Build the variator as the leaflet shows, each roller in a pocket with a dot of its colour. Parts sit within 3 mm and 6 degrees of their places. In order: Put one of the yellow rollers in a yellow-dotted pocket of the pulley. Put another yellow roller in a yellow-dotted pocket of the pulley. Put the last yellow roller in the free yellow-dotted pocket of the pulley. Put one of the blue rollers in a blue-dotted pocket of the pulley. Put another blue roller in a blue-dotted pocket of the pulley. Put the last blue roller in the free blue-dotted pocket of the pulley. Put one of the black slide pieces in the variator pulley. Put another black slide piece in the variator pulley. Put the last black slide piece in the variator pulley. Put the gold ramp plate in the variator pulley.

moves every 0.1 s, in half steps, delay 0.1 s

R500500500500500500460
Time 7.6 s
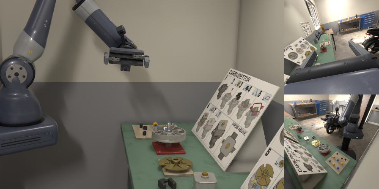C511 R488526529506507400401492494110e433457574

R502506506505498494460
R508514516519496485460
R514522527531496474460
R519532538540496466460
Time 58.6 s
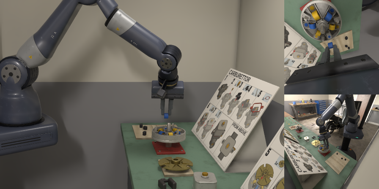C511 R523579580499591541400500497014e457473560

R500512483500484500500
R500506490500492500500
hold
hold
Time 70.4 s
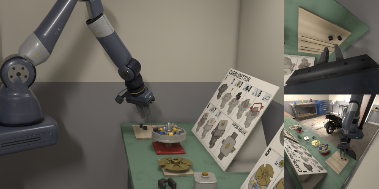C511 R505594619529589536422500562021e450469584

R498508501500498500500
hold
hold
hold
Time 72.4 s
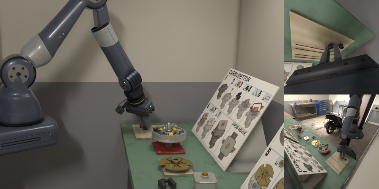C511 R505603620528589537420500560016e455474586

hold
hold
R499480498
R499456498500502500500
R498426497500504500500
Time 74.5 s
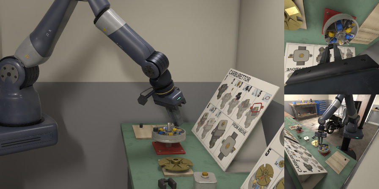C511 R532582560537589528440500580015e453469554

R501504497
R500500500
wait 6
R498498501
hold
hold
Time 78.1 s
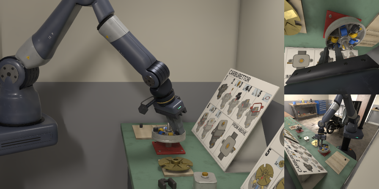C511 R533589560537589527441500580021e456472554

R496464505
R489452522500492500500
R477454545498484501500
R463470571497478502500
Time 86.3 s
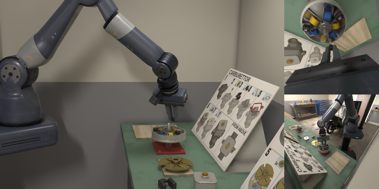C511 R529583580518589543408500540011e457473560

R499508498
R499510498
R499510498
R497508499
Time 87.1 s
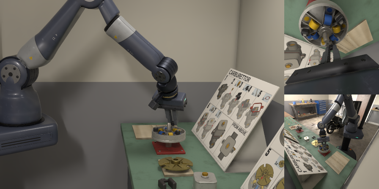C511 R529587580518589543408500540011e460475559

R498510501
R497508499
R499506498
hold
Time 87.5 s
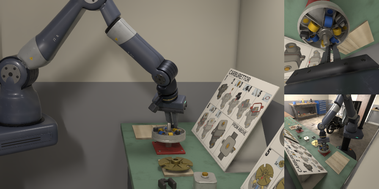C511 R529589580518588543408500540011e460476559

hold
R500498500
hold
hold
R497500499
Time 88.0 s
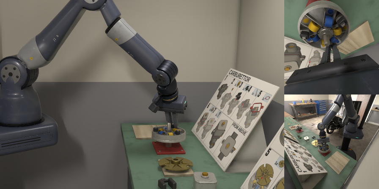C511 R529589580518589543408500540011e460476559

R497500499500500500515
R497500499500500500507
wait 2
R500498500
R500486500500502500500
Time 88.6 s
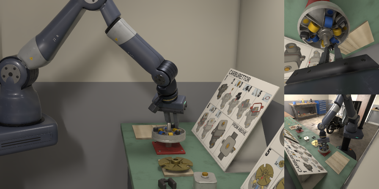C511 R529589580518589543408500540018e460476559

R500472500500504500519
R499456496500520500500
R501450487498542501500
R501460458498552501500
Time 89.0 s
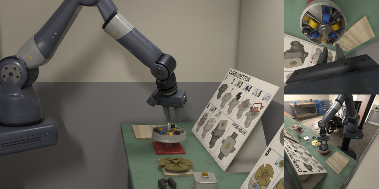C511 R530581579525589539416500555037e454470560

R498482426497550502500
R499496402497548502500
R498498397497546502500
R498500393498546501500
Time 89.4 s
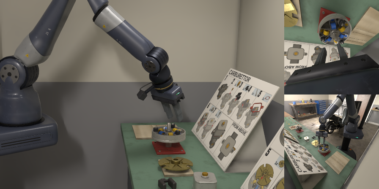C511 R529579560535590526441500581037e449466555

R498500393499546498500
R496506394499548498500
R495516397501548497500
R499532409501542497500
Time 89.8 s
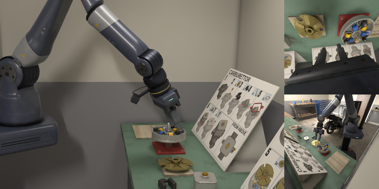C511 R529580537543589512473500596037e448467548

R498548426501536497500
R497552446499526496500
R497550463499518498500
R498538479499512498500
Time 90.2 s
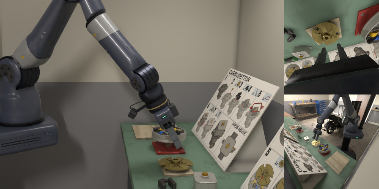C511 R528591525546589503493500600037e453472542

R499526491
R498512497500502500500
R499506498500502500500
hold
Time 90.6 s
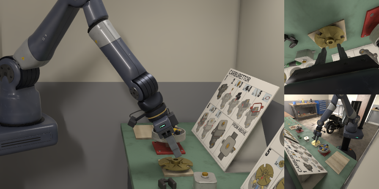C511 R528595523547588502497500600037e455474541

hold
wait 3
R498508501
R499518503500502500500
R499520503
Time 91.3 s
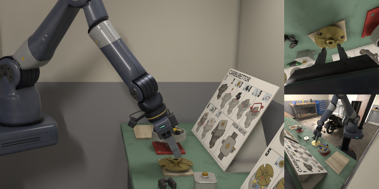C511 R528596523547588501497500600037e456476540

R498516501
R500512500
R500508500
R498504501
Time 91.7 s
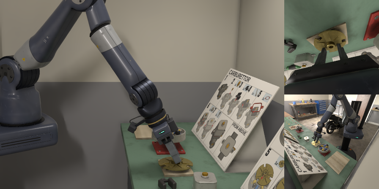C511 R528600523547588501498500600037e458477540

R498500501
hold
R500498500500500500481
hold
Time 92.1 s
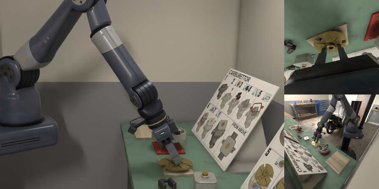C511 R528600524547588501498500600037e458478540

hold
hold
hold
hold
R498482501
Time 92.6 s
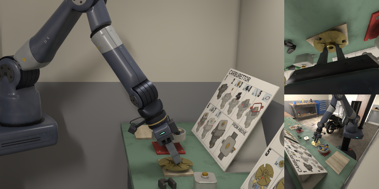C511 R529600524547588501498500600027e458478540

R498462501
R497432499500506500500
R497414502500512500500
R496412522500516500500
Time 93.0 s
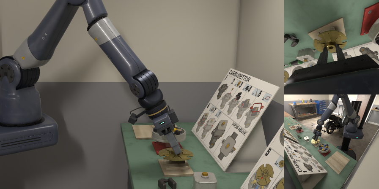C511 R528588524547588499502500600027e451470543

R496424548500520500500
R494452574500522500500
R492480592500522500500
R492496599500522500500
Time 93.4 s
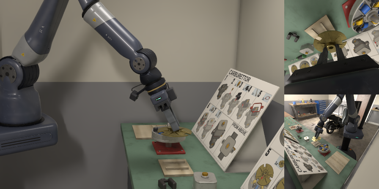C511 R527577538546588492517500599027e444463554

R492498599500522500500
R494498594502522499500
R492498585502520499500
R492500571500518500500
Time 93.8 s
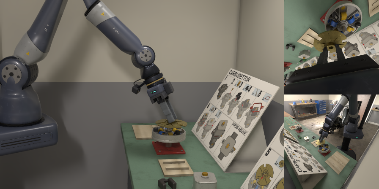C511 R526577558544588485532500595027e444462566

R494502555500514500500
R496506537502510499500
R499506523502506499500
R500502510
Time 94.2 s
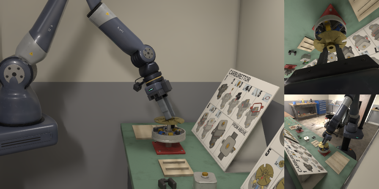C511 R526578567543588481539500592027e445463571

R498500504500502500500
hold
hold
hold
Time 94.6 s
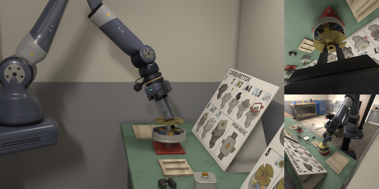C511 R525579568543588481540500592027e445463571

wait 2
R500500500
R500504500
R500508500
R497510499
R497508499
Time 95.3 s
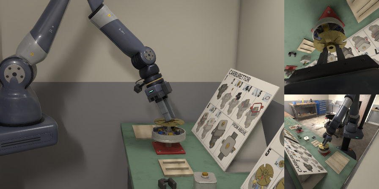C511 R526581568543588481540500592027e446464571

R499508498
R499508498
R499508498
R498508501
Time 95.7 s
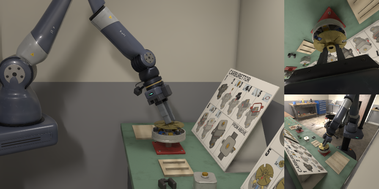C511 R526583568543588481540500592027e448465571

R498510501
R497510499
R499508498
R499508498
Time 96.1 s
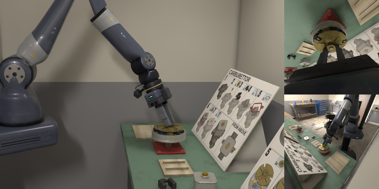C511 R526585568543588481540500592027e449466572

R500508500
R497506499
hold
R497500499
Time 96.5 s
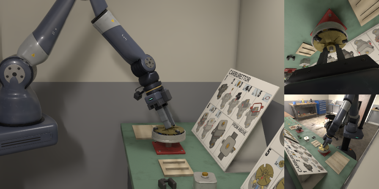C511 R526587568543588481540500592027e450467572

hold
hold
R499502498500500500514
R499502498500500500507
R500500500
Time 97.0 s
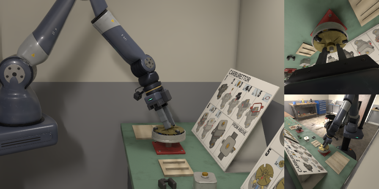C511 R526587568543588481540500592036e451467572

hold
R498490501
R497474499
R491452501500500500535
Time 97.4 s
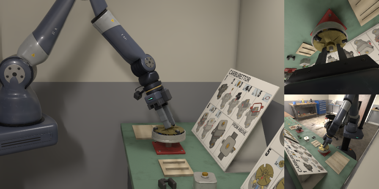C511 R526585568543588481540500592034e449466572

R480432506
R467424512
R458424516
R460438515
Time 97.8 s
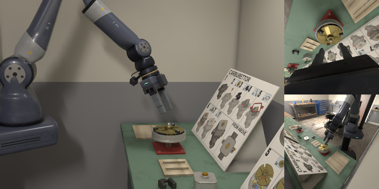C511 R519569570543588481540500592061e435458571

R470456513
R483474507
hold
hold
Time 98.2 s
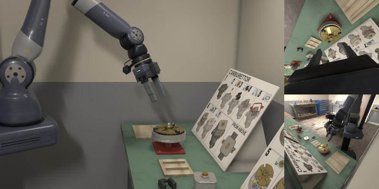C511 R515563572543588481540500592069e428455571

R500500500
hold
hold
hold
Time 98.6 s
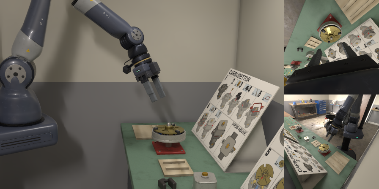C511 R515563572543588481540500592069e428455571

hold
hold
hold
hold
